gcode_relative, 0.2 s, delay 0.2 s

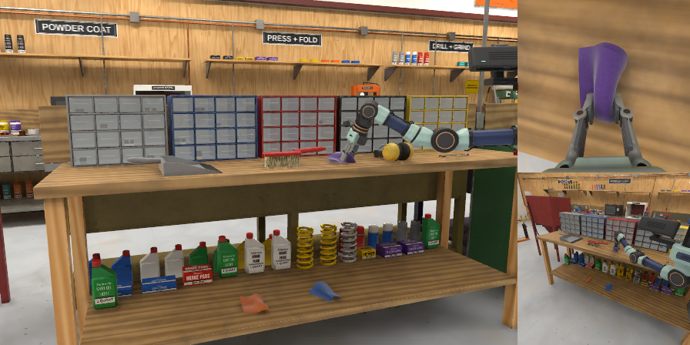R 692 -226 921, 31 -33 -89, -84 -53 -11, 27. Base. Camera 1024 1516 1132, 3 -99 -15, -100 -3 -1

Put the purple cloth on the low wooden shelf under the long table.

G91 G1 X3.5 Y1.4 Z17.1 A-0.2 B-1.2 C0.4 S18.1
